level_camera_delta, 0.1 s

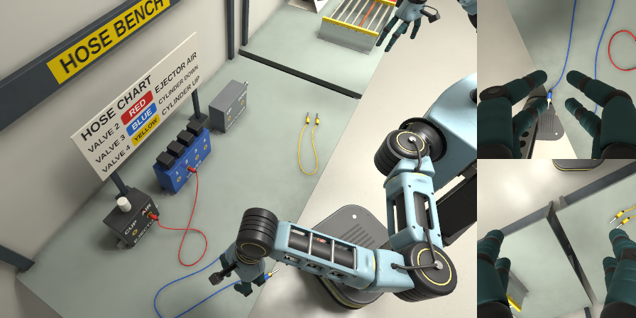R 546 598 912, 0 100 0, -83 0 -56, 112, tips 19 -66 131, 19 66 131, -19 66 131, -19 -66 131. L 7 726 168, -14 99 -10, -60 0 80, 20, tips 19 18 131, 19 -18 131, -19 -18 131, -19 18 131. Base. Camera 913, 1 82 57, 100 -1 0

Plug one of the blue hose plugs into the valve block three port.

R499500498500500500500 L499501499500500500501t500500500i500499499m500499499r500500500 B502495504
